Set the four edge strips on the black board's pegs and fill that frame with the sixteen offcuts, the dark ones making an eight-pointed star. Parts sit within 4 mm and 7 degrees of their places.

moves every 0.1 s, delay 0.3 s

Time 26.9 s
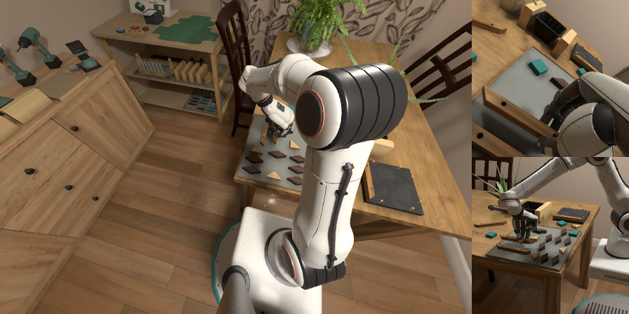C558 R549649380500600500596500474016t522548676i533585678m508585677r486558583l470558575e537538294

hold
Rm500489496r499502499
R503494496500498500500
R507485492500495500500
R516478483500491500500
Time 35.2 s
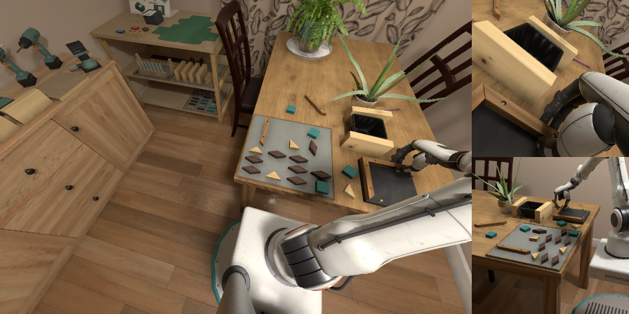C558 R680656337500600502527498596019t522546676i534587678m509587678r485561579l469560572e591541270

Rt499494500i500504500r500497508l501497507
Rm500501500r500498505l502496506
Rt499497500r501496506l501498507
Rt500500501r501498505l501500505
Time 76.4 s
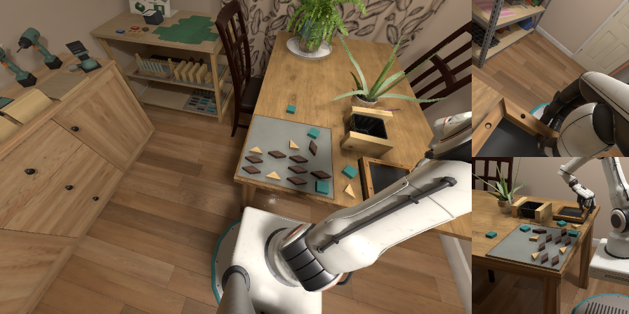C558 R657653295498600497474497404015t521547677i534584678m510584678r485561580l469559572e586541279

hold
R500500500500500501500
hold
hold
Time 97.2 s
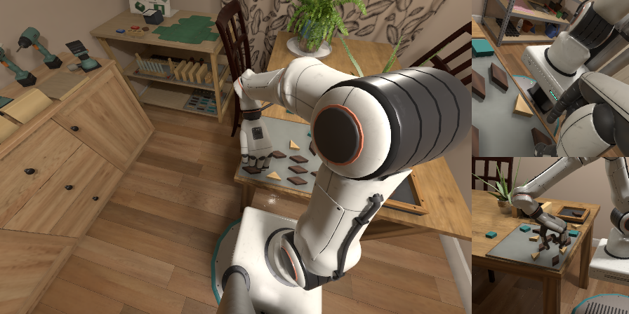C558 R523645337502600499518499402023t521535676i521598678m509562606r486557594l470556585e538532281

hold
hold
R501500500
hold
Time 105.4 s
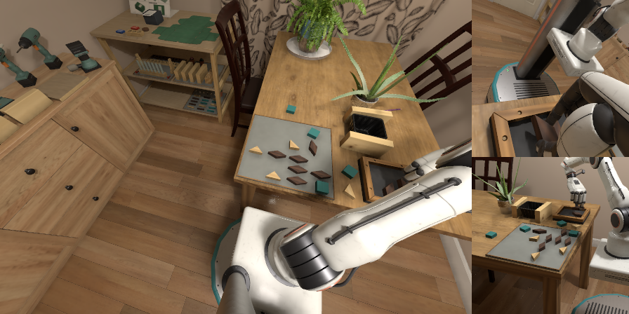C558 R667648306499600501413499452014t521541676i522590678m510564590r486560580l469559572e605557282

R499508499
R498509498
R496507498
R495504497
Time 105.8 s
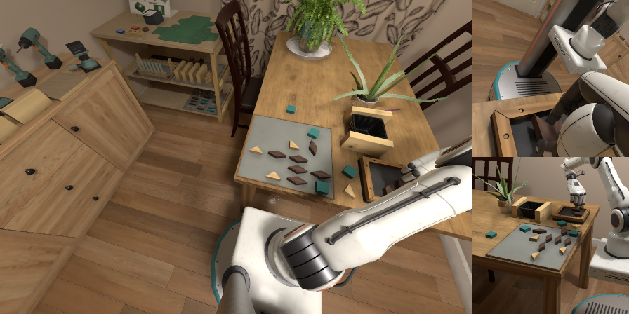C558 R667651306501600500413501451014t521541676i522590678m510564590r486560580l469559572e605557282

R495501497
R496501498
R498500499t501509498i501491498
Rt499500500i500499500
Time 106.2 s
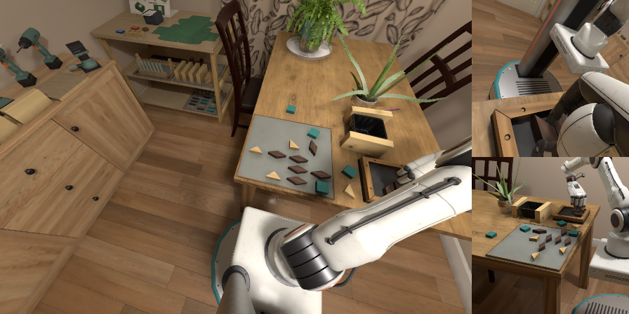C558 R666655305501600500413501451014t521541676i522590678m510564590r486560580l469559572e605557282

Rt500499500i500501500
Rt500499500i500501500
Rt500498500i500502500
Rt500498500i500502500
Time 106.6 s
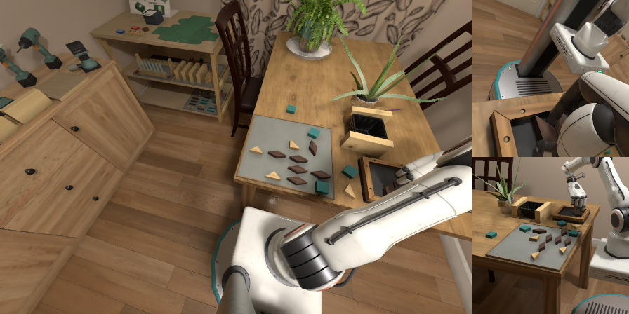C558 R665655305501600501413501451016t521540677i521591678m510564590r486560580l469559572e604556282

Rt500497500i500503500
Rt501498500i500503500m500498504r500498503l500499502
Rm500500506r500497509l501497508
Rm500499505r500498508l501498505
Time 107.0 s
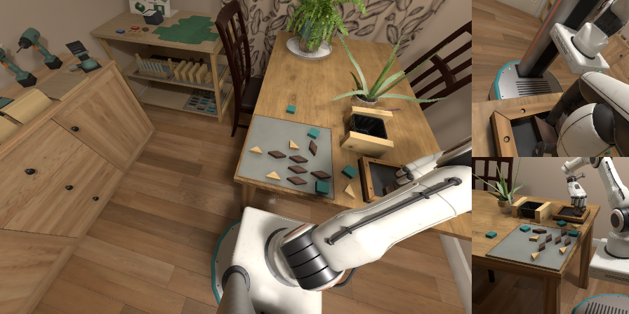C558 R665655305501600501413501451020t521538677i521594678m510564590r486560580l469559572e605556282

Rm499499510l501497505
Rr500500503l501498504
Rm499500507r500500503
Rr500500503l501500503
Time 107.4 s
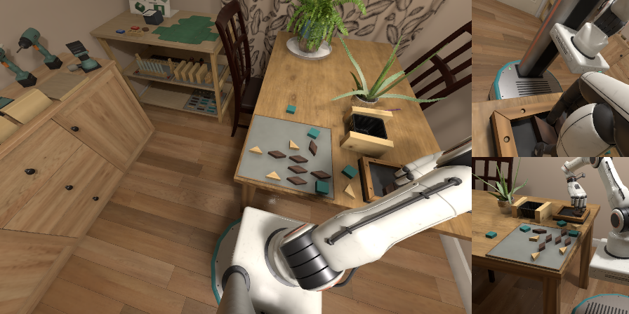C558 R665655305501600501413501451022t522536677i521597679m510563595r486557587l469557578e605556282

Rm500501502r500500503
Rl500501502
hold
R498499500
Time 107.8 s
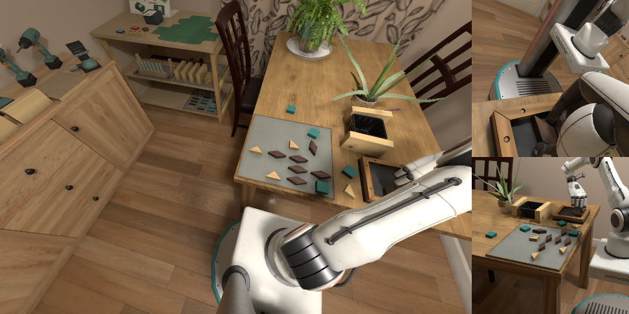C558 R665655305501600501413501451022t522536677i522597679m509561605r486557592l470555583e605556282

R497498500
hold
hold
hold
R499489500
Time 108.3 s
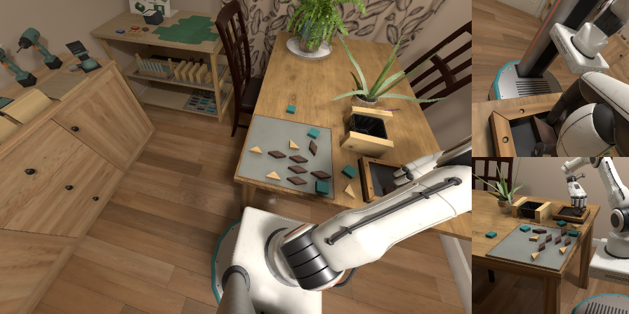C558 R665655305501600501413501451022t522536677i522597679m509562605r486557593l470555585e604556282

R497479501
R484476508500498500500
R469481516500496500500t500499500i500501499
R458487523499495500500
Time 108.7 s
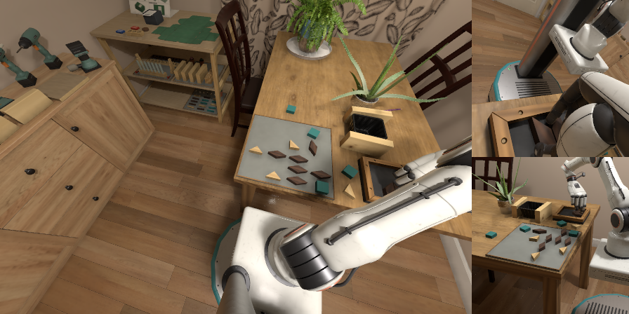C558 R665652305501600501413501451022t522536677i522597679m509562605r486557593l470555585e604555282

R454494524499494501500
R452498524499494501500
R453499523500494501500
R453500523500494501500
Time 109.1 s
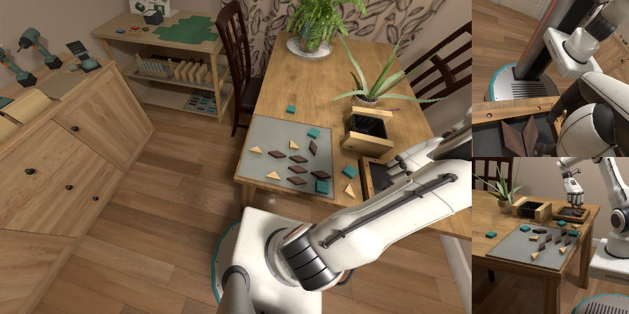C558 R652645313501600500416501446023t522535677i522597678m509562605r486557593l470555585e595548282

R452500523500495501500
R453500523500495501500
R454499524501494502500
R453498523501494502500
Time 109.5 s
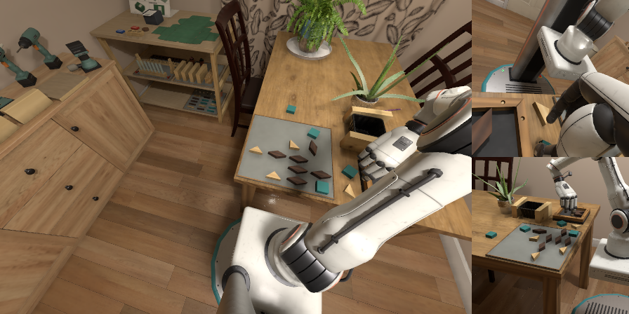C558 R634645322501600500421501439023t522535677i522598678m509562605r486557593l470555585e583542285

R451497522500495501500
R452498522500495501500
R452499524501494501500
R452499524501494502500
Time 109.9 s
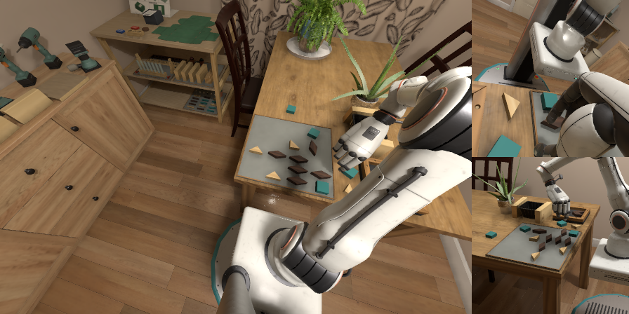C558 R611645334501600499427500432023t522535677i522598678m509562605r486557593l470555585e574539286

R453498523501494502500
R456500521501495501500
R460502519501495501500
R467506516501496501500
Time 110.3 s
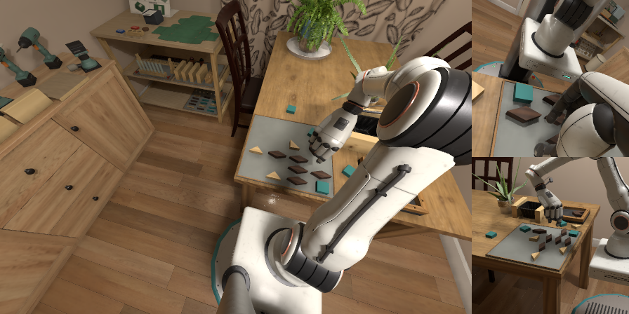C558 R590644344501600499433500426023t522535677i522598678m509562605r486557593l470555585e566537289

R478509511501497501500
R489507505
hold
hold
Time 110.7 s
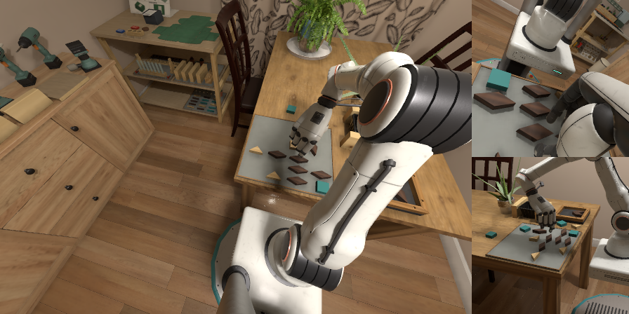C558 R575646352501600499438500421023t522535677i522598678m509562605r486557593l470555585e560538293

hold
hold
hold
R501499499
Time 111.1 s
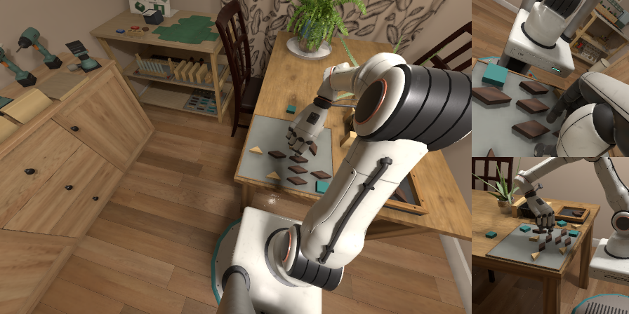C558 R573648353501600500439500421023t522535677i522598678m509562605r486557593l470555585e560538294

hold
hold
hold
R501504493
R500510488
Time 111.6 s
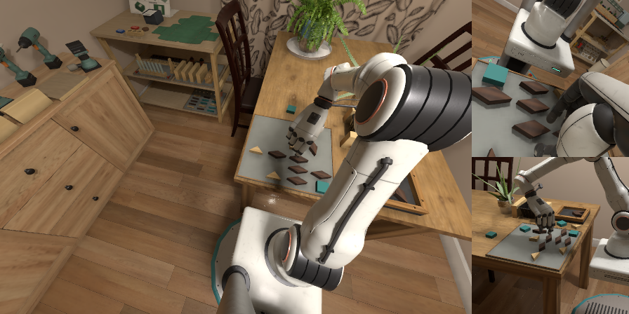C558 R573648353500600500439500421023t522535677i522598678m509562605r486557593l470555585e560538294

R500514488500501501500
R500515490
R500514494500500500500
R500512497
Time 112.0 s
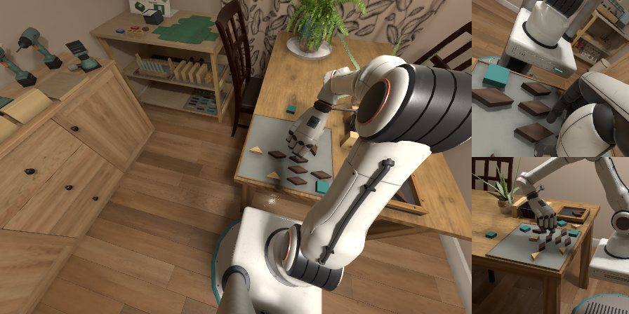C558 R573651350500600500439500421023t522535677i522598678m509562605r486557593l470555585e560538293

R500510499
R501507499
R501503499
R500501499
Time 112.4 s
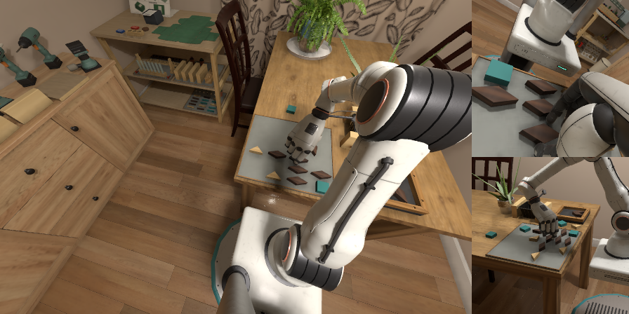C558 R573657348500600500438500421023t522535677i522598678m509562605r486557593l470555585e561539294

hold
Rt500503500i500499500
Rt500505500i500497500
Ri499497500
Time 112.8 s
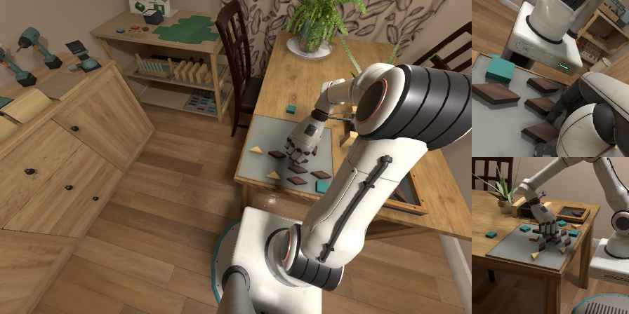C558 R573659348500600500438500421023t522535677i522598678m509562605r486557593l470555585e561539295

Rt499504500i499497500
Rt500504500i500497500
Rt500504500i500496500
R500498499t500499500i500501500
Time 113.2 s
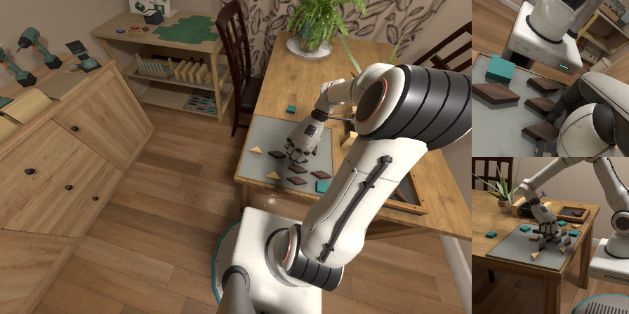C558 R573659348500600500439500421018t522540677i522595678m509562605r486557593l470555585e561539295

R500493499t500506498i500494498m500500499r500500499l500500499
R500487499t501513496i502487496m500499495r500500496l501500496
R501478499t501518495i502483496
R501473499m500500495r500500496l501501496
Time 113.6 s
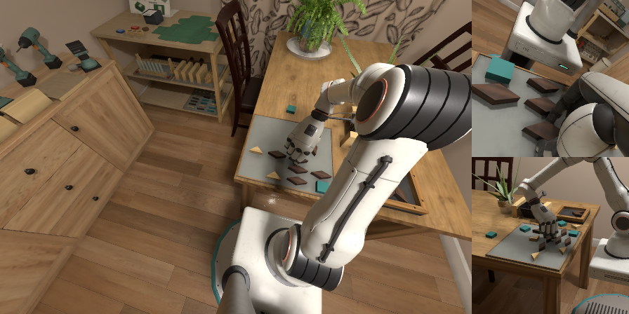C558 R573658348500600500438500421016t521541677i522594678m509562605r486557593l470556584e561539295

R501480499i502484496m500500495r500500496l501501496
R500493499m500500496r500500496
Rt502517495m500500496r500501496l500501497
Rm500500496r499501496l500501497
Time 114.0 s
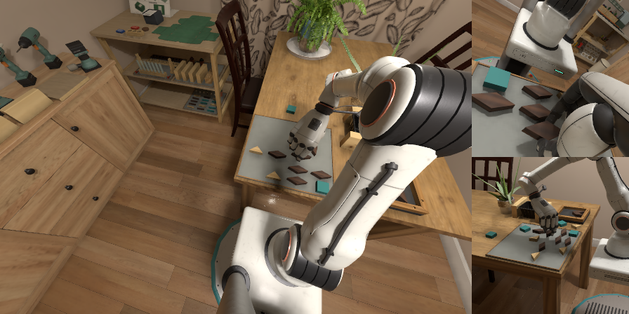C558 R573649348500600501439500421012t521543676i522592678m509562599r486557588l470556580e560537291

R501499499m500500496r499501496l500501497
R508494496500499500500m500501496r499501497l500501497
R518490492500497500500
R530491489500495500500m500502498r500502498l500501498
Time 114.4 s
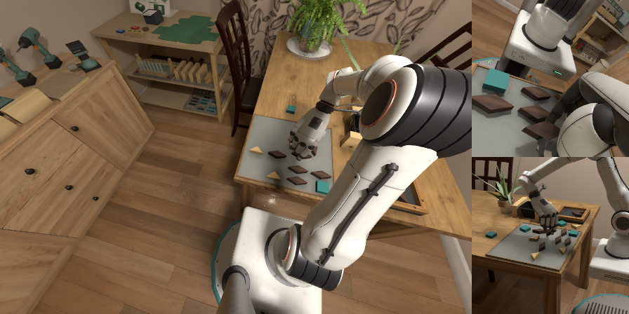C558 R573648348500600500438500421012t521544676i522592678m509562593r486558583l470558575e560537291

R540494485499495500500
R547497482499494500500
R550499480500494499500r499502499
R549499480500494499500
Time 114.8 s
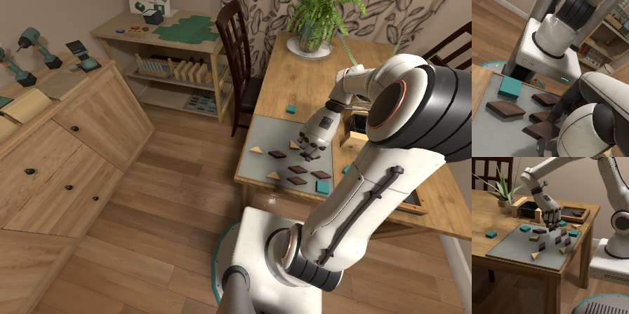C558 R583645345500600500443500418013t521544676i522592678m509563590r486559580l469559572e561536289

R549498480499493499500
R549499480499493498500
R548500481499494498500
R548500481499494498500
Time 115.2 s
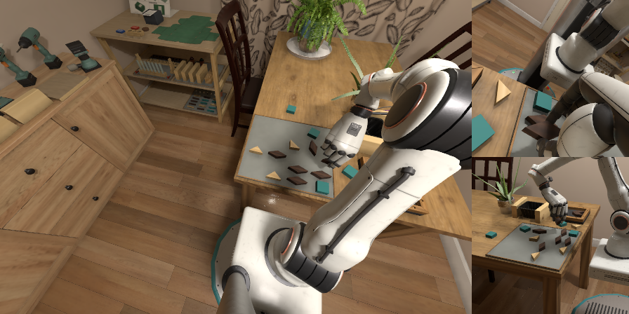C558 R604644336498600501451500413013t521544676i522592678m509564589r485561579l469559572e567537288

R548501481499493498500
R549500481498493498500
R548501482498493497500
R546502483499494497500
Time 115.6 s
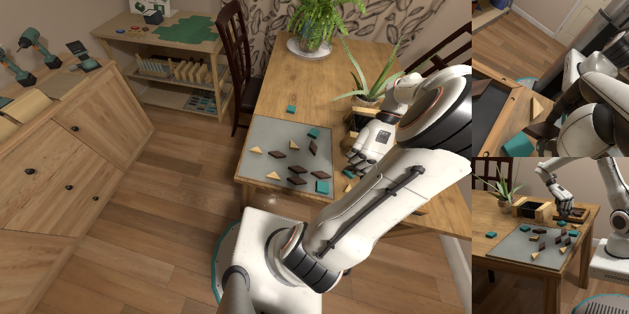C558 R625644328499600500459500409013t521544676i522592678m509564589r485561579l469559572e574539287

R541503484499494498500
R531507488499495498500
R519510492499497498500
R508507497500498498500
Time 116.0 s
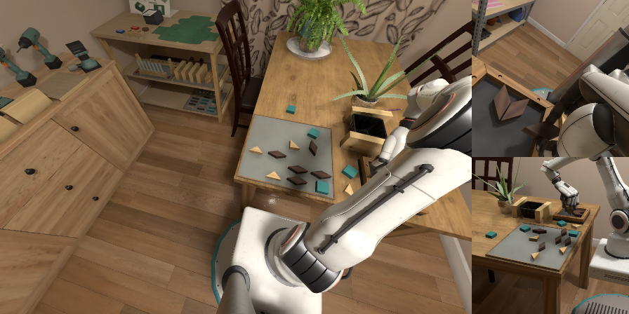C558 R645645320500600499468499405013t521544676i522593678m509564589r485561579l469559572e581542288

hold
hold
hold
hold
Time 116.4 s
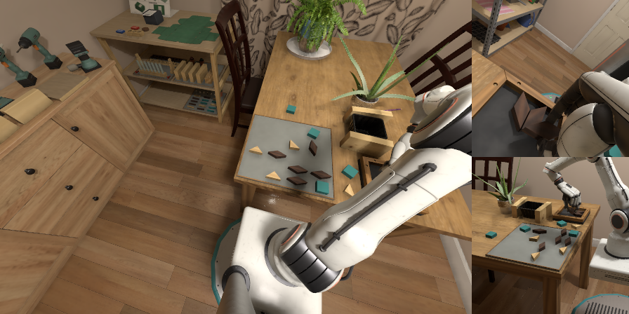C558 R653648318501600498472498404013t521544676i522593678m509564589r485561579l469559572e586545288

hold
R499499499
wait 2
R498503501499500500500
R498508501
R498510501
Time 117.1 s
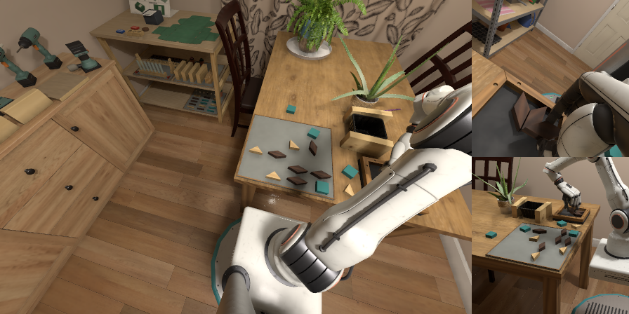C558 R653648318502600498472499404013t521544676i522593678m509564589r485561579l469559572e585544288

R498510500
R498510499
R499508497
R499506495
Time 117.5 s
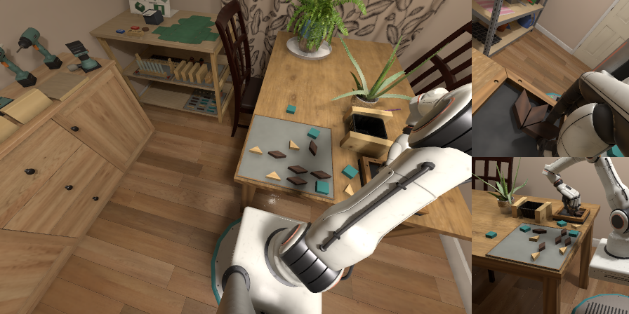C558 R652651318502600497472498404013t521544676i522593678m509564589r485561579l469559572e586546290

R499504495
R499501496t502516496
R499500497t502512497i502487497
Rt501504499i501496499
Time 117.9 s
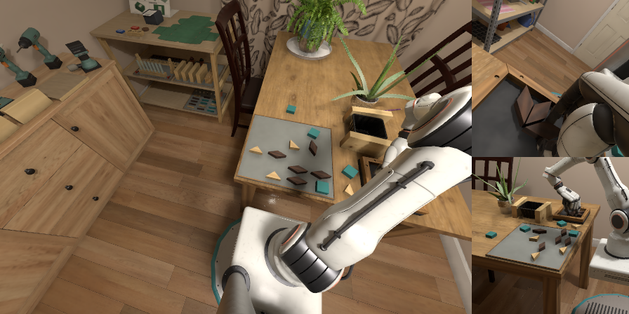C558 R652655317502600497472498404013t521544676i522593678m509564589r485561579l469559572e587546290

Rt499500500i500501500
Rt500499500i500501500
Rt500498500i500502500
Rt500498500i500502500
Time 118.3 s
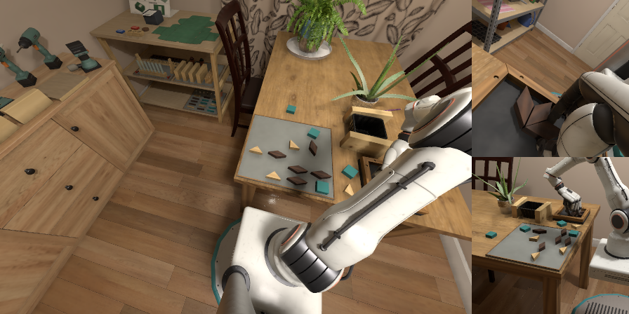C558 R652656316502600497472498404014t522543676i522593678m509564589r485561579l469559572e587546290

hold
R499499499i500500499
Ri500499500
Rt500498500m500499502r500499501l500499501
Rt500497500m500499507r500498506l501498505
Rt500497500i500501500m500499508r500498505l502496506
Rm500500507r500498509l501498507
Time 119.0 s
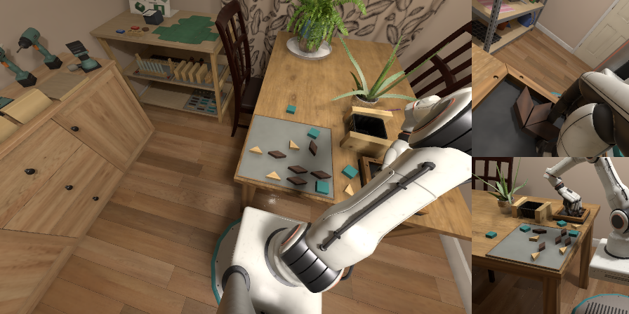C558 R652656316502600497472498404018t521540676i522596678m509564589r485561579l469559572e586546289

R499498499m499501505
R499488500m499501505r500499507l501499503
R496478501500501500500m500500503r500500503l501500502
R482475504500503501500m500500503r500500503l501500503
